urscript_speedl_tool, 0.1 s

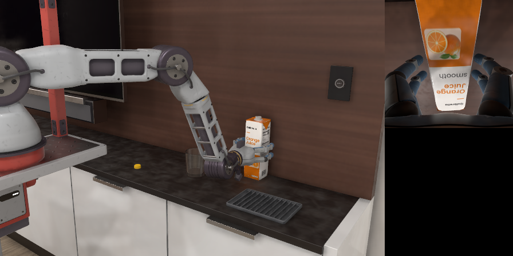R 239 455 1362, 60 0 80, -80 0 60, 98, tips 18 -57 146, 18 57 146, -18 57 146, -18 -57 146. Base. Camera 572, 0 27 96, 100 0 0

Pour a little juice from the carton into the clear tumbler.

speedl(in_tool([0.000, 0.000, 0.000, 0.00, 0.00, 0.00]), a=5)
rq_move(79)
set_thumb([0.000, 0.010, 0.000])
set_index([0.000, -0.010, 0.000])
set_middle([0.000, -0.010, 0.000])
set_ring([0.000, 0.010, 0.000])
set_base([0.000, 0.000, 0.00])
